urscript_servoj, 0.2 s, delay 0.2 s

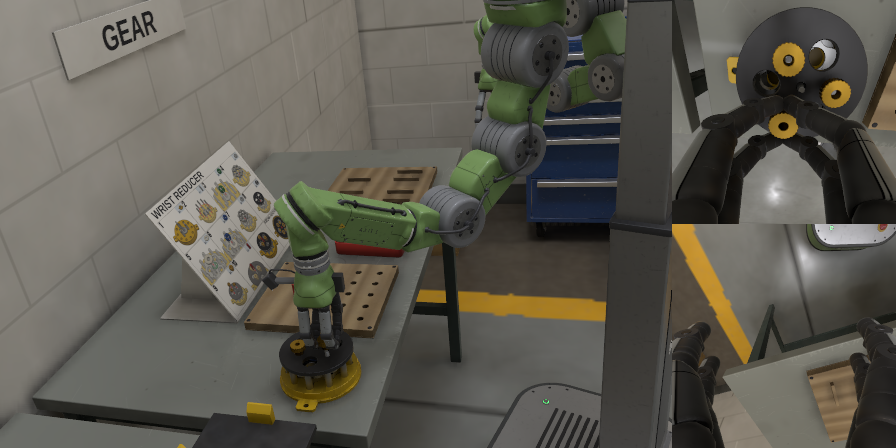R joints 31 -38 94 62 105 165 -16, 376 -371 144, 0 0 -100, 0 100 0, 126, tips 18 -74 147, 18 74 147, -18 74 147, -18 -74 147. L joints 64 14 30 74 107 163 154, 290 620 78, 0 0 -100, 36 -93 0, 0, tips 19 6 146, 18 -7 146, -18 -7 146, -18 6 146. Torso joints 762. Base. Camera -330 1333 761, 55 -71 -44, -82 -56 -14
servoj([0.5348, -0.6582, 1.6455, 1.0776, 1.8289, 2.8800, -0.2768]) # right
rq_move(0) # right
set_thumb([0.018, -0.074, 0.147]) # right
set_index([0.018, 0.074, 0.147]) # right
set_middle([-0.018, 0.074, 0.147]) # right
set_ring([-0.018, -0.074, 0.147]) # right
servoj([1.1120, 0.2477, 0.5155, 1.2959, 1.8704, 2.8399, 2.6922]) # left
rq_move(255) # left
set_thumb([0.019, 0.006, 0.146]) # left
set_index([0.018, -0.007, 0.146]) # left
set_middle([-0.018, -0.007, 0.146]) # left
set_ring([-0.018, 0.006, 0.146]) # left
set_torso([0.762])
set_base([0.000, 0.000, 0.0000])

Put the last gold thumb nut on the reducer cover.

servoj([1.1080, 0.2537, 0.4977, 1.3052, 1.8803, 2.8288, 2.7053]) # left
set_thumb([0.019, -0.001, 0.143]) # left
set_index([0.018, 0.004, 0.142]) # left
set_middle([-0.018, 0.004, 0.141]) # left
set_ring([-0.018, -0.005, 0.141]) # left
set_base([0.000, 0.000, -0.0003])
